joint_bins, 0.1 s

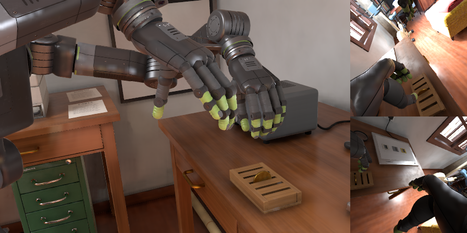R joints 109 12 -79 82 -118 90 -112, 594 20 221, 0 0 -100, 100 0 0, 96, tips 15 -12 123, 21 106 124, 4 106 125, -13 107 122, -28 104 102. L joints 77 40 -46 82 79 -73 -15, 629 201 136, 7 -8 -99, -69 72 -10, 37, tips 15 -21 125, 21 -72 125, 4 -73 125, -12 -73 122, -28 -75 109. Torso joints 180. Camera 812 -413 378, -47 83 -31, 88 47 -10

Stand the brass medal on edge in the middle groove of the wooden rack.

128 128 128 128 128 128 128 255 128 128 128 128 128 128 128 128 128 128 128 128 128 128 128 128 131 129 135 129 126 132 97 128 128 128 128 128 128 128 128 128 128 128 128 128 128 128 128
